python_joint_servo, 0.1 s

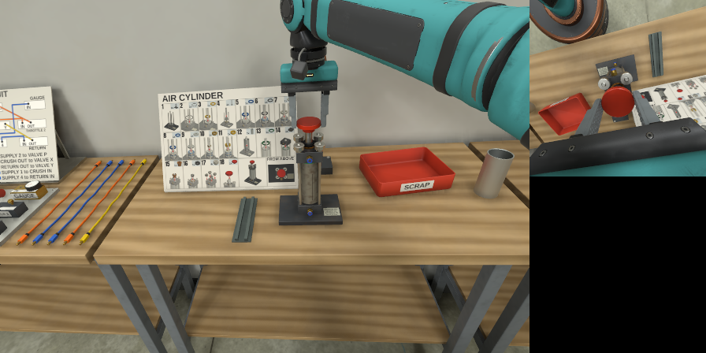R joints -15 -5 89 0 96 30, 579 138 263, 0 1 -100, 25 97 1, 53. Base. Camera -18 317 539, 83 -10 -56, -17 -98 -9
arm.servo_j([-0.258, -0.087, 1.554, 0.006, 1.672, 0.516])
arm.gripper.move(0.053)
base.move(0.000, 0.000, 0.000)

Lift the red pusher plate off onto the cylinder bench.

arm.servo_j([-0.258, -0.080, 1.508, 0.006, 1.710, 0.516])
arm.gripper.move(0.043)
